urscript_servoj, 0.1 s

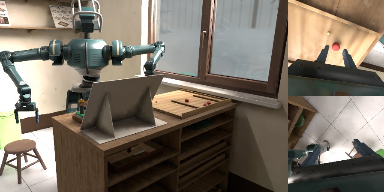R joints 51 83 -94 118 -118 55 -136, 281 -380 683, 0 0 -100, 0 -100 0, 110. L joints 49 103 -69 128 -95 70 -23, 272 422 832, 0 0 -100, -77 -63 0, 45. Torso joints 331. Base. Camera 1866 144 1244, -96 14 -25, 15 99 2
servoj([0.8854, 1.4496, -1.6388, 2.0536, -2.0544, 0.9686, -2.3812]) # right
rq_move(0) # right
servoj([0.8576, 1.8017, -1.2062, 2.2419, -1.6623, 1.2163, -0.3991]) # left
rq_move(151) # left
set_torso([0.331])
set_base([0.000, 0.000, 0.0000])

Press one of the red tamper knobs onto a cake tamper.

servoj([0.8465, 1.7931, -1.2177, 2.2358, -1.6782, 1.1996, -0.3943]) # left
rq_move(144) # left
